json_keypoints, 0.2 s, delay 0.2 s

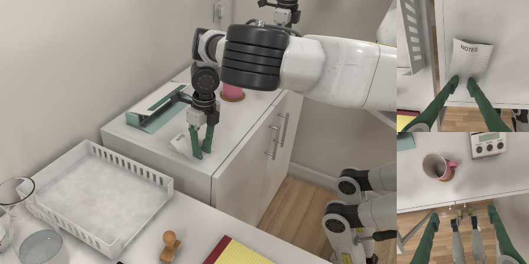R 510 -44 983, 0 0 -100, 0 -100 0, 124. L 567 387 817, 1 3 -100, -14 -99 -3, 22. Camera 170 1058 1469, 42 -68 -60, -85 -52 0
{"right": {"points": [510.2, -43.7, 1103.2, 510.3, 28.3, 983.1, 510.3, -115.7, 983.2]}, "left": {"points": [566.5, 383.7, 937.2, 564.4, 366.0, 816.6, 570.5, 407.9, 817.8]}}

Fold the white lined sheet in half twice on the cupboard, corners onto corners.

{"right": {"points": [510.5, -43.9, 1103.1, 510.5, 28.1, 983.1, 510.5, -115.9, 983.1]}, "left": {"points": [563.2, 358.0, 969.3, 562.1, 350.0, 847.1, 569.1, 397.6, 853.6]}}
